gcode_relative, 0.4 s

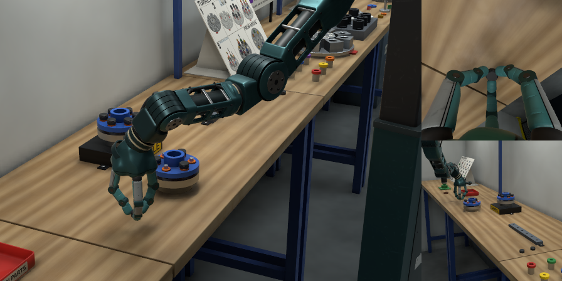R 262 549 45, 0 0 -100, -94 -34 0, 17, tips 0 -16 152, 14 8 152, -16 9 152. Base. Camera -645 1513 760, 55 -74 -39, -80 -60 1

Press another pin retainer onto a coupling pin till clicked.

G91 G1 X10.3 Y-32.0 Z23.8 A-0.2 B0.0 C-6.7 S2.6
